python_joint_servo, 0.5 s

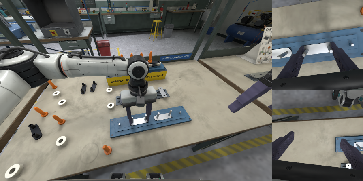R joints 107 85 -77 120 -72 115 -140, 315 -389 198, 0 0 -100, 0 100 0, 128. L joints 92 13 -94 100 102 -85 98, 349 -14 47, -17 -4 -98, -21 98 0, 72. Torso joints 333. Base. Camera 150 0 452, 69 0 -72, 0 -100 0
right.servo_j([1.869, 1.475, -1.343, 2.098, -1.261, 2.002, -2.446])
right.gripper.move(0.128)
left.servo_j([1.612, 0.235, -1.633, 1.752, 1.774, -1.483, 1.715])
left.gripper.move(0.072)
torso.move(0.333)
base.move(0.000, 0.000, 0.000)

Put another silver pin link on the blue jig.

left.servo_j([1.606, 0.233, -1.637, 1.751, 1.767, -1.478, 1.715])
left.gripper.move(0.060)
